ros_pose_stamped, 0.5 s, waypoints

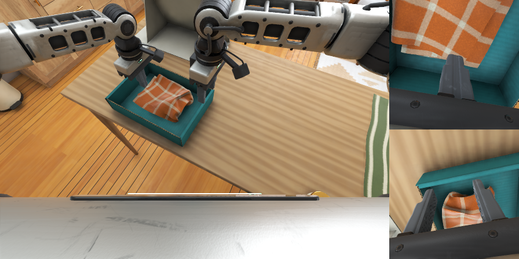R 424 -35 132, 0 0 -100, -87 49 0, 50. L 515 178 69, 0 0 -100, -87 49 0, 0. Base. Head 0 63. Camera 103 0 521, 45 0 -89, 0 -100 0
right_pose: {position: {x: 0.4242, y: -0.0345, z: 0.1325}, orientation: {x: 0.505, y: -0.863, z: 0.002, w: 0.000}}
right_gripper: {position: 0.0503}
left_pose: {position: {x: 0.5146, y: 0.1781, z: 0.0689}, orientation: {x: -0.505, y: 0.863, z: -0.001, w: 0.000}}
left_gripper: {position: 0.0000}
base: {forward: 0.0000, left: 0.0000, turn_left: 0.000}
head: {pan: 0.000, tilt: 1.100}

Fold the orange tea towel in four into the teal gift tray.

right_pose: {position: {x: 0.4242, y: -0.0345, z: 0.1324}, orientation: {x: 0.505, y: -0.863, z: 0.002, w: 0.000}}
left_pose: {position: {x: 0.5090, y: 0.1757, z: 0.0284}, orientation: {x: -0.505, y: 0.863, z: -0.001, w: 0.000}}
left_gripper: {position: 0.0001}
head: {pan: 0.002, tilt: 1.099}
